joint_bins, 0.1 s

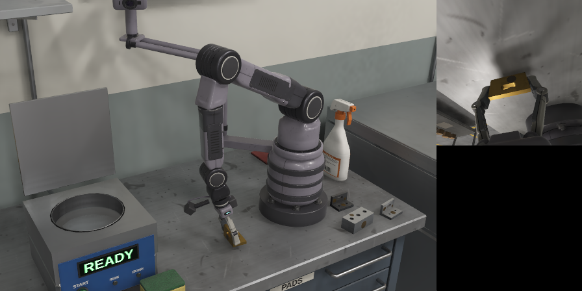R joints 33 56 128 24 12 -6, 240 -138 43, -16 20 -97, -78 -62 0, 60. Camera 1498 133 919, -88 -21 -43, -24 97 1

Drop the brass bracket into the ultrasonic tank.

129 123 128 121 132 134 126
